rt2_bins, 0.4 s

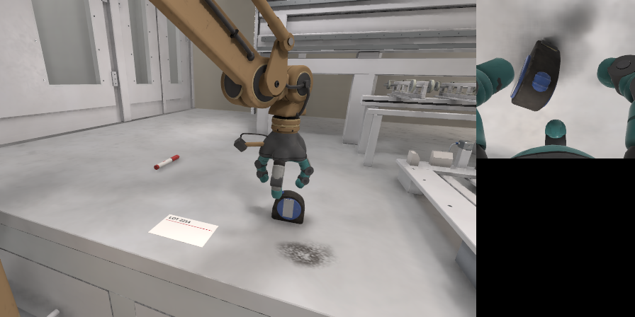R 679 151 85, 0 0 -100, 69 73 0, 77, tips 0 -49 119, 42 24 120, -42 25 119. Camera 368 -263 307, 41 86 -32, 90 -43 3

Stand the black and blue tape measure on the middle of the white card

0 139 117 90 128 128 130 106 128 128 128 128 128 128 128 128 128
